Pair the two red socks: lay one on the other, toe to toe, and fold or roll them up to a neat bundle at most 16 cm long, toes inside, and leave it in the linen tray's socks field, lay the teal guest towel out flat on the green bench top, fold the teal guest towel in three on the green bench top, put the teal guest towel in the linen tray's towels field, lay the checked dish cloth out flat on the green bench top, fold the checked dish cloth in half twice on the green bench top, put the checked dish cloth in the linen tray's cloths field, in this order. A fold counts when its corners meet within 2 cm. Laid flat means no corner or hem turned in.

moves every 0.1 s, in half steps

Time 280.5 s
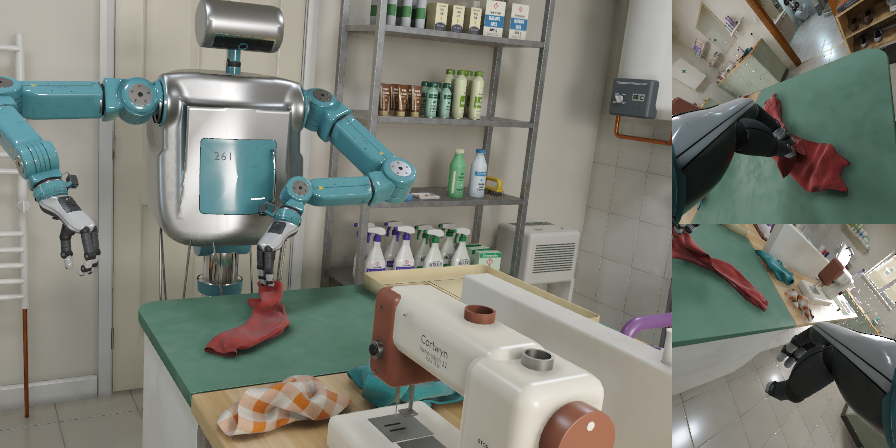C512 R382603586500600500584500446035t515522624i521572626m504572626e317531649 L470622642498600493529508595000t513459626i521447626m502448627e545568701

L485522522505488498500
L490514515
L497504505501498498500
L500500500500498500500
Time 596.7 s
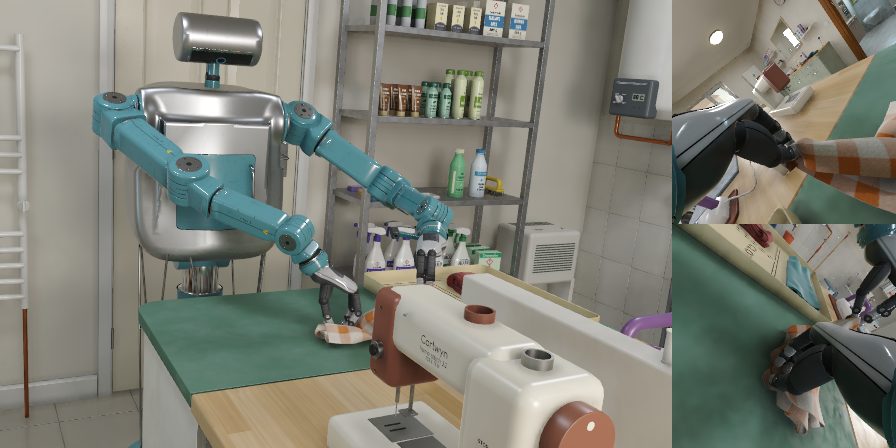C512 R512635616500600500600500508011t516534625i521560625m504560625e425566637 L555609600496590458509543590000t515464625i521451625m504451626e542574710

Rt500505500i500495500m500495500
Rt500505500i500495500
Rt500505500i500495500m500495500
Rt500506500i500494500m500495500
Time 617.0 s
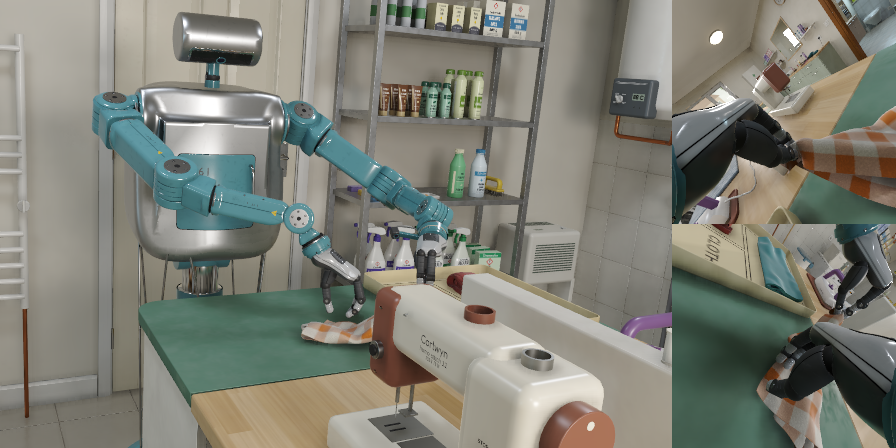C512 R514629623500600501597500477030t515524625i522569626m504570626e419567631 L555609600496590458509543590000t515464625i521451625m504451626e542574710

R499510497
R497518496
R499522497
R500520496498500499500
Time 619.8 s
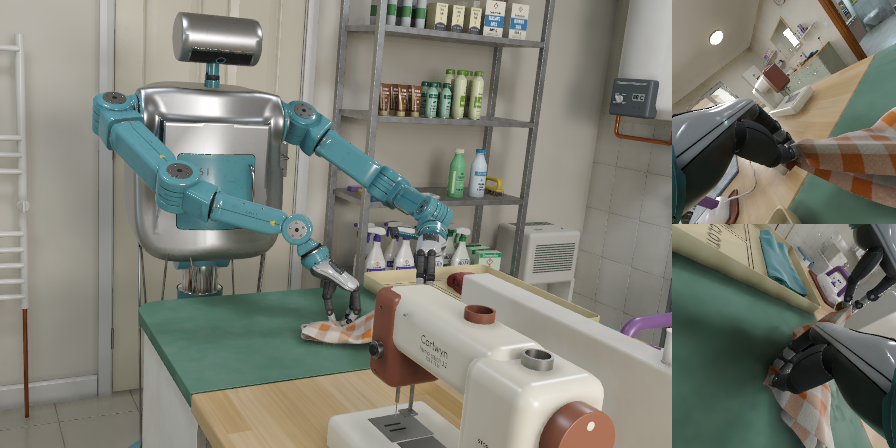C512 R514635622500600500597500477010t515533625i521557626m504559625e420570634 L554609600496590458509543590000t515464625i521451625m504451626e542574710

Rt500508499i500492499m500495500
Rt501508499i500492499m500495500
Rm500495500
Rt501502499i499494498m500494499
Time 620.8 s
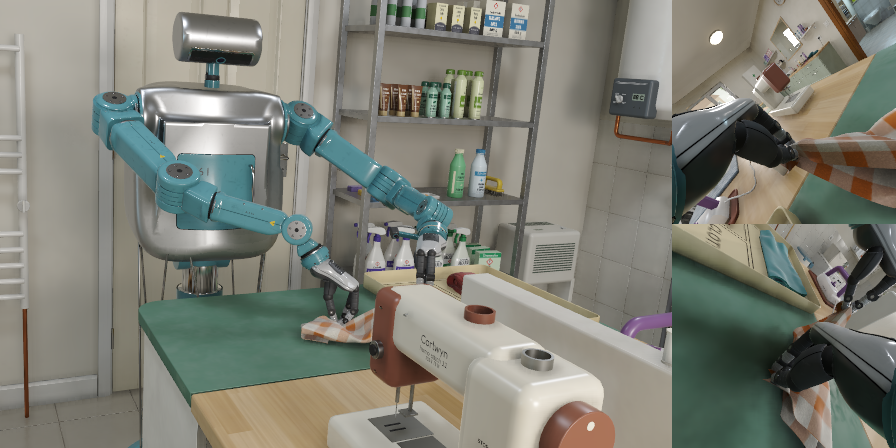C512 R513635622500600500597500477000t514537625i521551626m504551625e420570634 L554609600496590457509543590000t515464625i521451625m504451626e542574710

hold
hold
hold
R496498498m500496498
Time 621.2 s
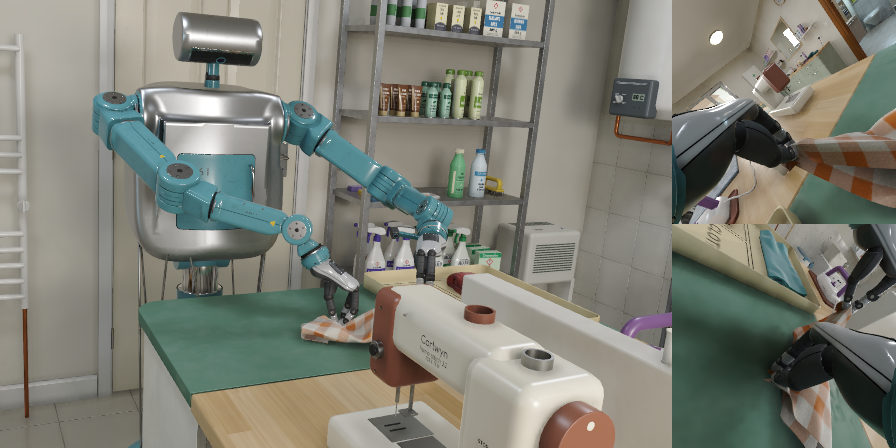C512 R514635622500600500597500477000t514537625i521551626m505551625e420570634 L554609600496590457509543590000t515464625i521451625m504451626e542574710

R496488498
R498478495502500501500t502514496
R496472494
R495468493501500498500i499495498
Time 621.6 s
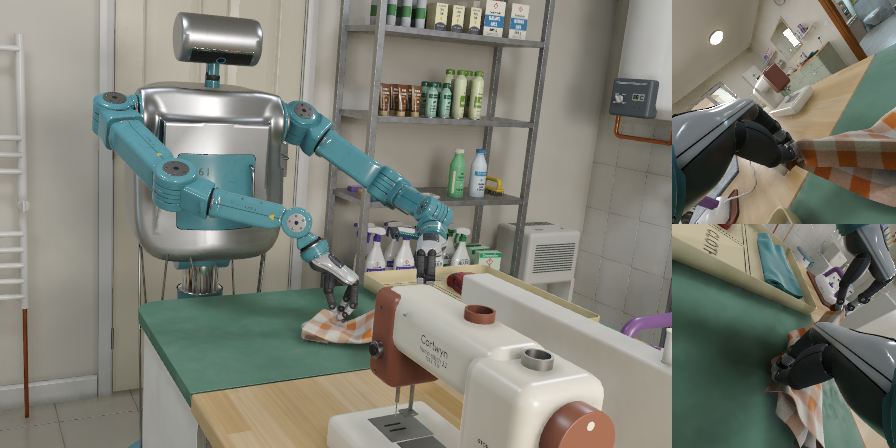C512 R513630621500600501597500477000t514540625i521547624m504551625e419568631 L555609600496590457509543590000t515464625i521451625m504451626e542574710

R494466490499500497500t502512496
R490464489497500496500m500495498
R486462487498500495500
R485460484
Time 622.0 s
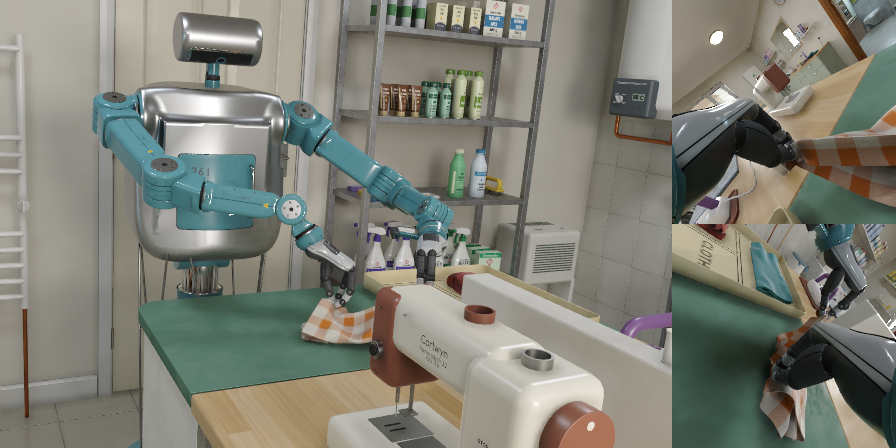C512 R510622618503600499597497476000t514540625i520547624m504551626e414566626 L555609600496590457509543590000t515464625i521451625m504451626e542574710

R485462484500500496500
R491476491
hold
hold
R500500500
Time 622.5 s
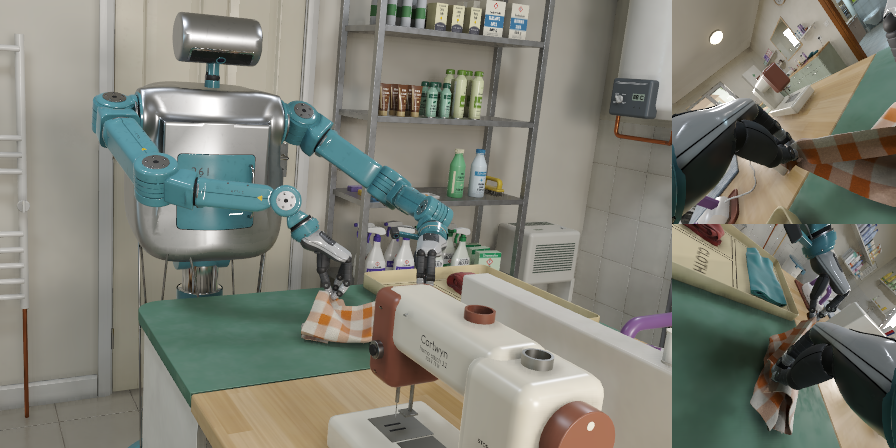C512 R509618617505600499597495477000t514540625i520547624m504551626e411564623 L555609600496590458509543590000t515464625i521451625m504451626e542574710

hold
hold
hold
R495484493501498498500 L496488498500496500500
R488468488500496496500 L495476497498494499500
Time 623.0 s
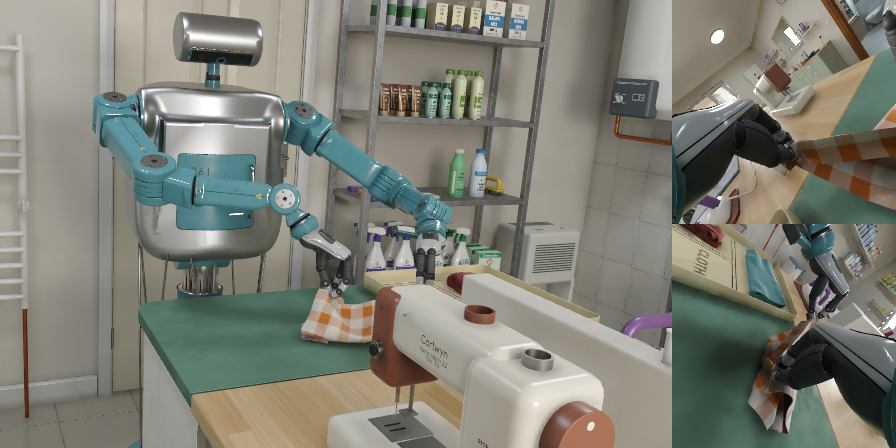C512 R508615616506600499597494477000t514540625i520547624m504551626e410564622 L554608599496590457507543590000t515464625i521451625m504451626e543573710

R485460484498494495500e478480476 L493470497498494499500
R486460482498494495500 L493470497500494500500
R489460481500494496500 L493470497500494500500
R488460483500494496500 L491470496498494499500
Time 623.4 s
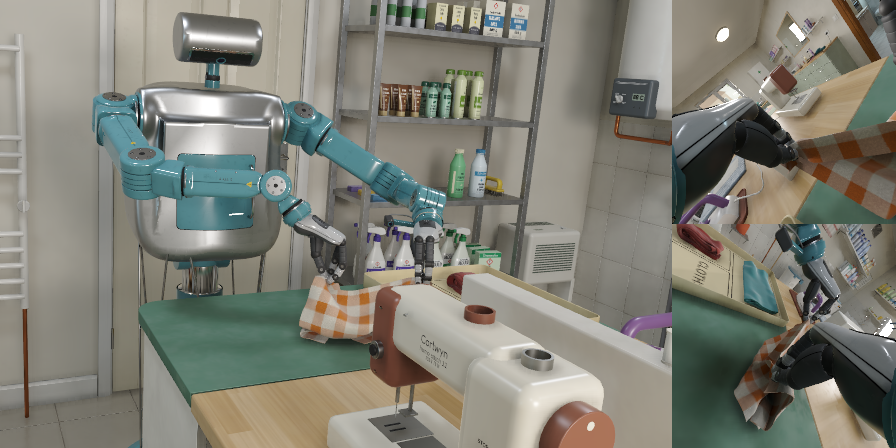C512 R505607612510600499598490482000t514540625i520547624m504551626e405560618 L553601599499590457504543590000t515464625i521451625m504451626e544571712

R487460481500492496500 L491470496497494501500
R487462481500492496500 L491470496497494501500
R487464481501494494500 L491470496498494499500
R486464478499494493500 L490470493500494500500
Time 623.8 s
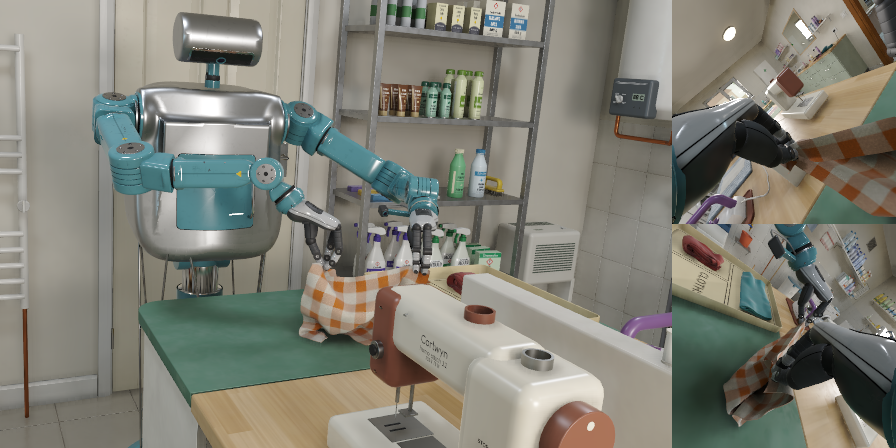C512 R503599608514599499598486487000t514540625i520547624m504551626e401558615 L551595598501589455499545589000t515464625i521451625m504451626e545570712

R485464475498494495500 L492470494500492500500
R486464473500494496500 L492472494498492499500
R486466473501494494500 L491472496498492499500
R484466473501494494500 L491472496497492501500
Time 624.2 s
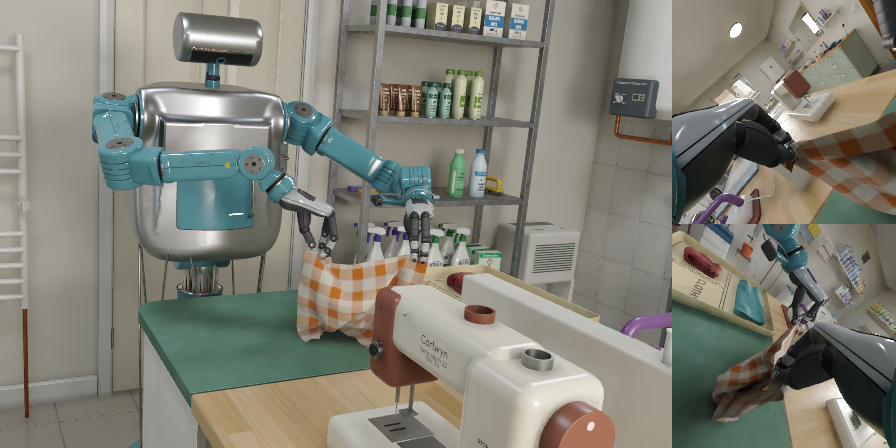C512 R500591602519598499598481491000t514540625i520547624m504551626e396555612 L549589596504589455494546589000t515464625i521451625m504451626e545569711

R485466475501492494500 L487472494497490501500
R485466475501492494500 L486472493498490499500
R486466473499492493500 L486474493500490500500
R487466472500494491500 L486474493500490500500
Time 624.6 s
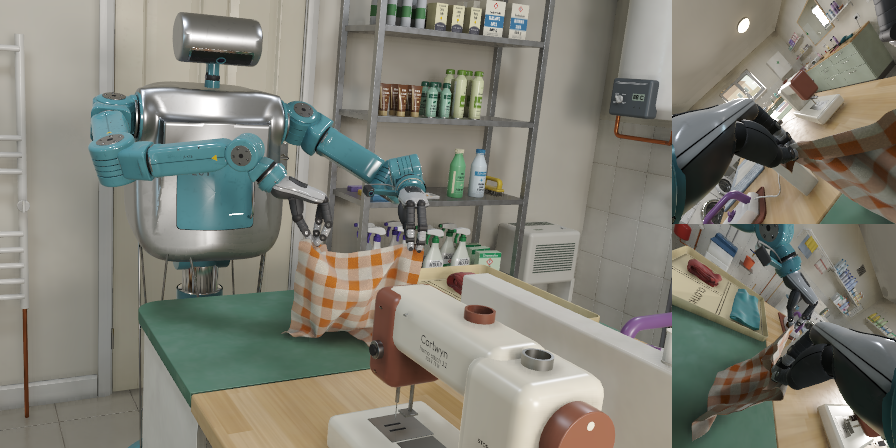C512 R497583597524597500597476497000t514540625i520547624m504551626e393553611 L546583595507589454487546588000t516464625i521451625m504451626e544570709

R488468470502494492500e487486494 L485472495498490499500
R487468472501492494500 L487470496498490499500
R488468470501492494500 L484470497498490499500
R487470467501492494500 L482472496500490500500
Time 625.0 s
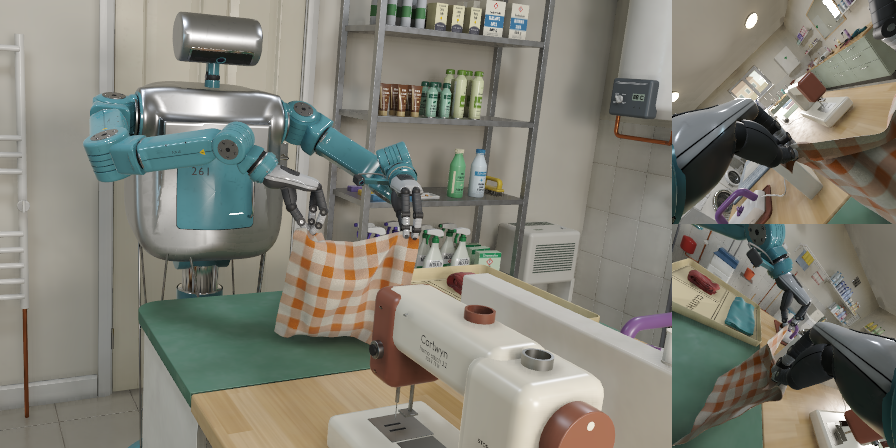C512 R494576590529596502596471502000t514540625i520547624m504551626e391551610 L543576594511588454481548586000t516464625i521451625m504451626e543570706

R484474468501494494500 L483472494500490500500
R482474469499494493500 L484472492498490499500
R481474466499492493500 L485472495498490499500
R482474465501492494500 L482474496498490499500
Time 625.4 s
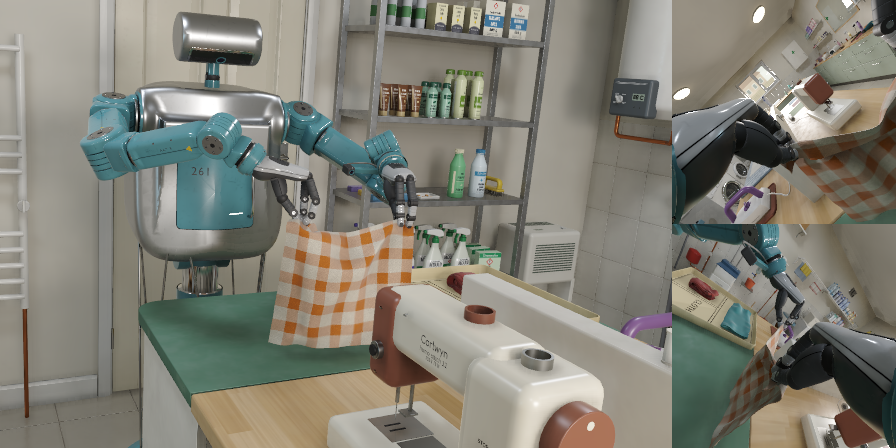C512 R491571584533594503594467507000t514540625i520547624m504551626e390550609 L540571593514588454475548584000t516464625i521451625m504451626e541569702

R483474465501492494500 L484472497498488499500
R482472465501494494500 L484472497500488500500
R482472465501494494500 L482472496500490500500
R483474465499492493500 L482472496498490499500
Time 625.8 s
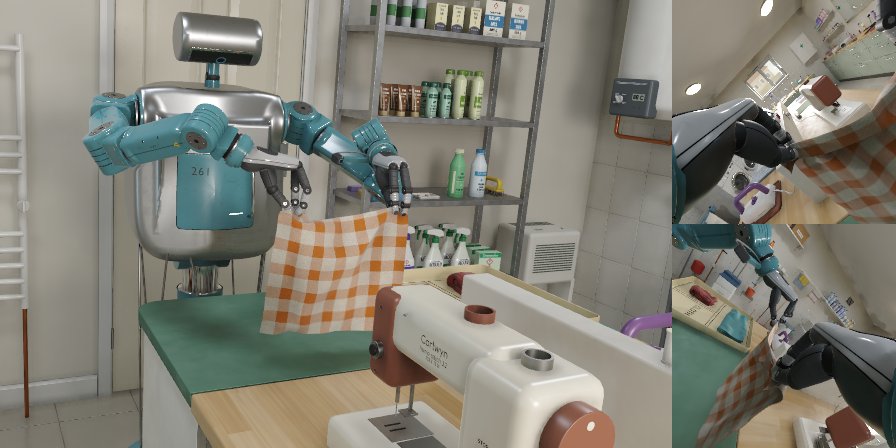C512 R486565576538592506591461513000t514540625i520547624m504551626e392547609 L536564592518587454468549581000t516464625i521451625m504451626e539568697

R484476464499492493500 L483474494498490499500e493486477
R484478464501494494500 L484478492500490500500
R491484478 L491484496
hold
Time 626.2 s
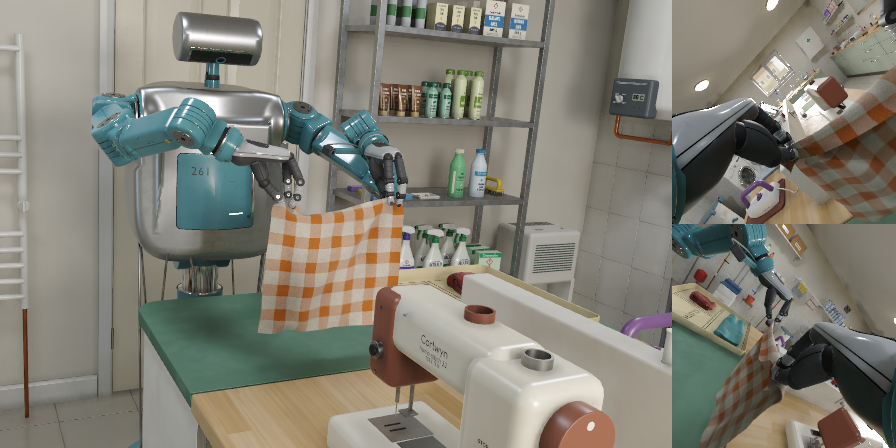C512 R484561570541591508589458516000t514540625i520547624m504551626e396542610 L533560591521587455464550579000t516464625i521451625m504451626e538566692

hold
L500500500
hold
hold
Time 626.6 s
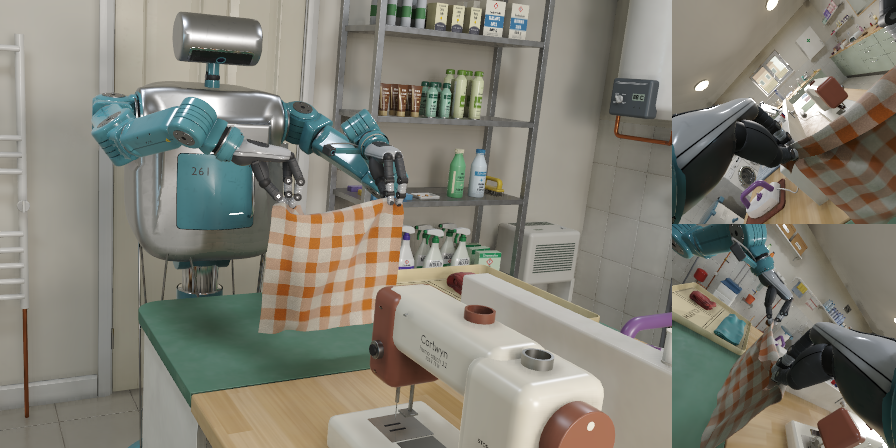C512 R484561570541591508589458516000t514540625i520547624m504551626e396542610 L534560591521587455464550579000t516464625i521451625m504451626e538566692

hold
hold
hold
hold
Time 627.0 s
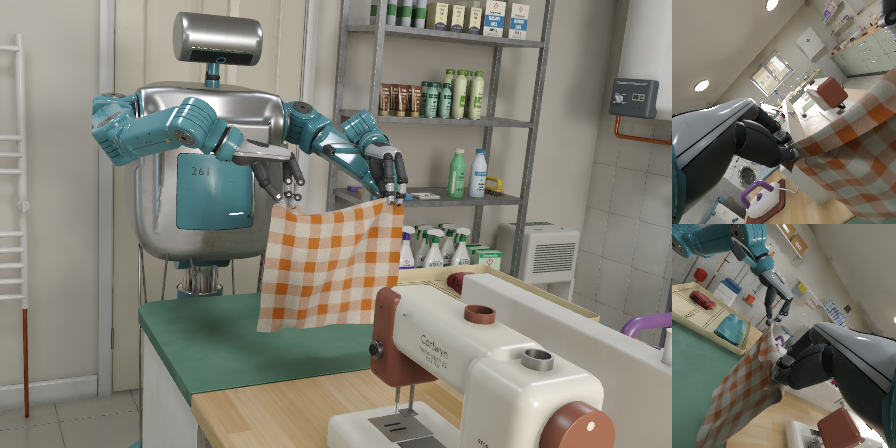C512 R484561570541591508589458516000t514540625i520547624m504551626e396542610 L533560591521587455464550579000t516464625i521451625m504451626e538566692

hold
hold
hold
hold
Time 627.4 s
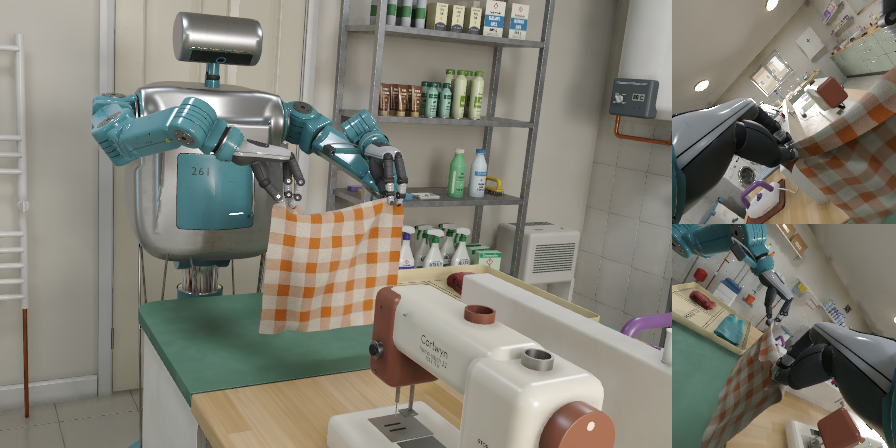C512 R484561570541591508589458516000t514540625i520547624m504551626e396542610 L533560591521587455464550579000t516464625i521451625m504451626e538566692

hold
hold
hold
hold
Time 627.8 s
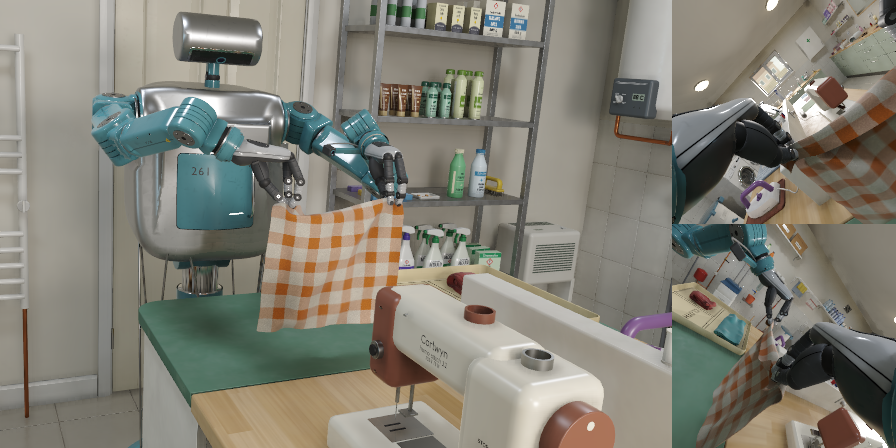C512 R484561570541591508589458516000t514540625i520547624m504551626e396542610 L533560591521587455464550579000t516464625i521451625m504451626e538566692

hold
hold
hold
hold
